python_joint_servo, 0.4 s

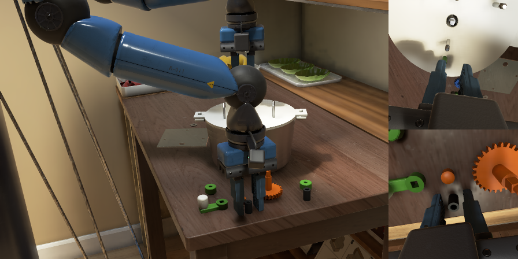R joints 13 -3 73 0 -70 -104, 375 -288 17, 0 -1 -100, 100 1 0, 28. L joints -33 17 77 0 -95 -78, 467 -34 178, 0 0 -100, -93 36 1, 22. Torso joints 845. Base. Camera 129 -961 447, 21 91 -36, 96 -25 -8
right.servo_j([0.234, -0.052, 1.271, -0.006, -1.218, -1.814])
right.gripper.move(0.028)
left.servo_j([-0.574, 0.299, 1.351, -0.001, -1.656, -1.370])
left.gripper.move(0.022)
torso.move(0.845)
base.move(0.000, 0.000, 0.000)

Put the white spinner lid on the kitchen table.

left.servo_j([-0.615, 0.349, 1.278, 0.003, -1.625, -1.354])
